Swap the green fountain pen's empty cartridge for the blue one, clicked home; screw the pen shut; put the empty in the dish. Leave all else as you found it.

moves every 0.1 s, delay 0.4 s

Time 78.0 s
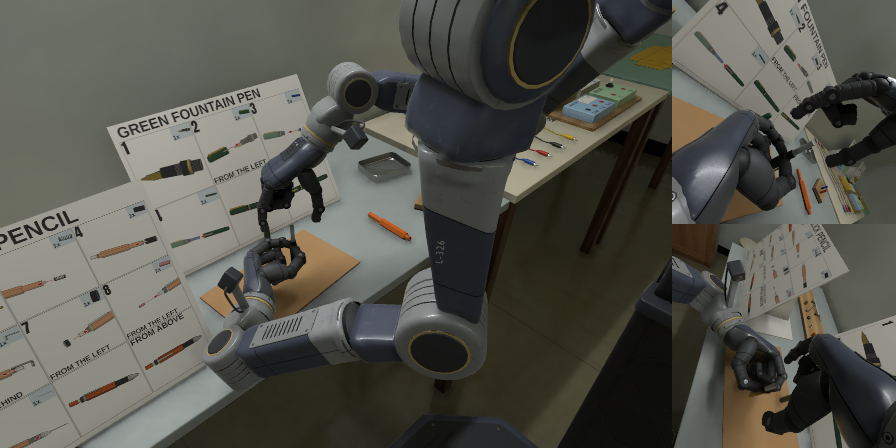C538 R477621405502600493404500472047t515505623i515590625m506543574r490540566l479539560e574586438 L479635406573495568568489427000t518465606i519445608m506455563r490457557l480462554e525601332

R501508500t501512499i501488500
R502506499i501489500
R502504499i501495500
Ri501497500
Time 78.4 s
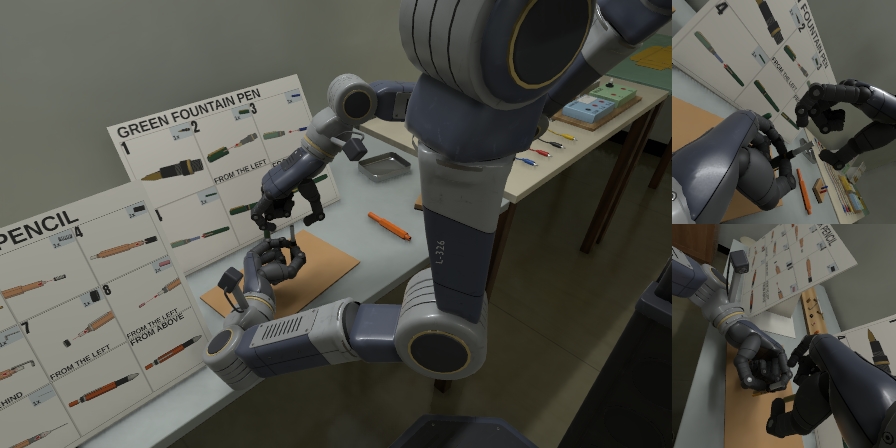C538 R477626405501600493404499472024t516520607i516575608m506543574r490540566l479539560e575588437 L479635406573495568568489427000t518465606i519445608m506455563r490457557l480462554e525601332

Rt500495500i500498499
Rt500497499i501495498m500500498r500500498l500500498
Rt500502500i500499500m499500500r500501500l500501500
Rt500502500i500499500r500500499
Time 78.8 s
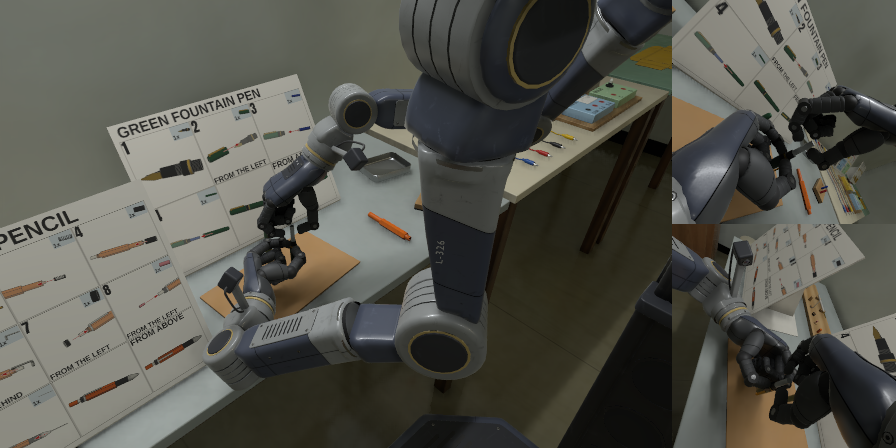C538 R477629405501600493404499472008t517530606i518564608m506543574r490540566l479539560e576588436 L479635406573495568568489427000t518465606i519445608m506455563r490457557l480462554e525601332

Rt500500501i499502501m500500501r500500501l500500501
Rt500504500i500496500
hold
hold
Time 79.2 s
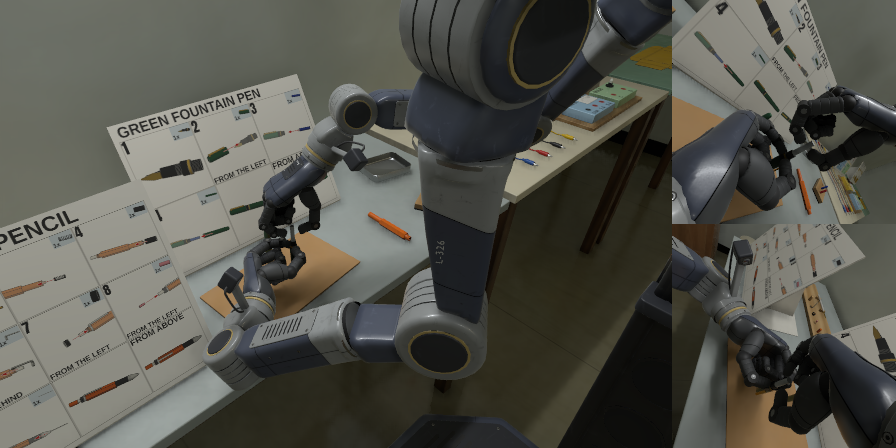C538 R477629405501600493404499472008t517529606i518561607m506543573r490540565l479539559e576588436 L479635406573495568568489427000t518465606i519445608m506455563r490457557l480462554e525601332

Rt500504500i500495500
hold
Rt500503500i500495500
Rt500499500i500499500
